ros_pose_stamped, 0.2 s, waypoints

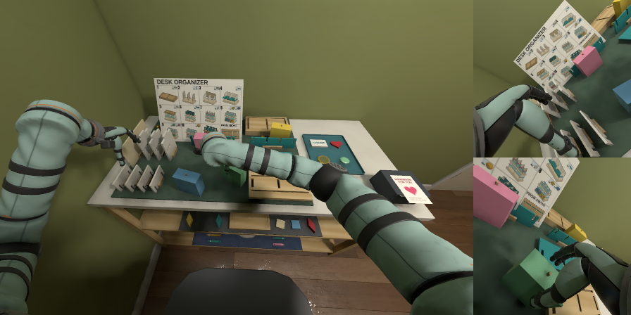R 509 32 911, 0 0 -100, 86 -51 0, 66, tips 13 0 105, 18 79 106, 4 79 105. L 467 359 1019, 0 0 -100, -100 0 0, 81, tips 13 10 103, 18 -89 104, 3 -89 105. Base. Camera 132 5 1383, 66 3 -75, 4 -100 0
right_pose: {position: {x: 0.5090, y: 0.0315, z: 0.9113}, orientation: {x: 0.869, y: 0.494, z: 0.002, w: 0.000}}
right_gripper: {position: 0.0660}
right_thumb: {thumb_x: 0.0127, thumb_y: 0.0002, thumb_z: 0.1048}
right_index: {index_x: 0.0177, index_y: 0.0786, index_z: 0.1057}
right_middle: {middle_x: 0.0035, middle_y: 0.0792, middle_z: 0.1051}
left_pose: {position: {x: 0.4671, y: 0.3589, z: 1.0189}, orientation: {x: 0.707, y: -0.707, z: 0.000, w: 0.001}}
left_gripper: {position: 0.0806}
left_thumb: {thumb_x: 0.0127, thumb_y: 0.0103, thumb_z: 0.1033}
left_index: {index_x: 0.0178, index_y: -0.0890, index_z: 0.1043}
left_middle: {middle_x: 0.0034, middle_y: -0.0895, middle_z: 0.1053}
base: {forward: 0.0000, left: 0.0000, turn_left: 0.000}

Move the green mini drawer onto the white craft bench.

right_pose: {position: {x: 0.5084, y: 0.0313, z: 0.9026}, orientation: {x: 0.869, y: 0.494, z: 0.001, w: 0.001}}
right_gripper: {position: 0.0658}
right_thumb: {thumb_x: 0.0127, thumb_y: 0.0003, thumb_z: 0.1043}
right_index: {index_x: 0.0177, index_y: 0.0787, index_z: 0.1057}
right_middle: {middle_x: 0.0035, middle_y: 0.0795, middle_z: 0.1051}
left_pose: {position: {x: 0.4672, y: 0.3591, z: 1.0188}, orientation: {x: 0.707, y: -0.707, z: -0.001, w: 0.001}}
base: {forward: 0.0001, left: -0.0002, turn_left: 0.000}
